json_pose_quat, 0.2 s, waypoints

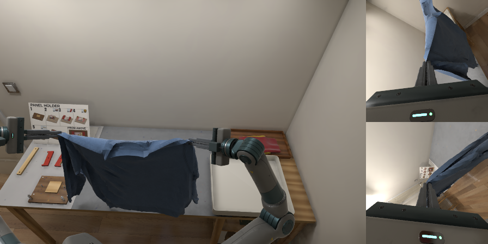R 539 -266 630, 53 70 -48, -68 1 -74, 4. L 544 278 634, 51 -71 -48, -68 1 -74, 2. Base. Camera -80 -245 1349, 71 2 -70, 5 -100 2
{"right": {"position": [0.539, -0.266, 0.630], "rotation": [0.510, -0.705, 0.493, -0.016], "gripper": 0.004}, "left": {"position": [0.544, 0.278, 0.634], "rotation": [0.012, -0.486, 0.709, -0.510], "gripper": 0.002}, "base": [0.000, 0.000, 0.000]}

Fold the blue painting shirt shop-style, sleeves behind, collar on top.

{"right": {"position": [0.539, -0.264, 0.652], "rotation": [0.512, -0.704, 0.491, -0.021], "gripper": 0.000}, "left": {"position": [0.545, 0.279, 0.655], "rotation": [0.017, -0.483, 0.709, -0.514], "gripper": 0.001}}
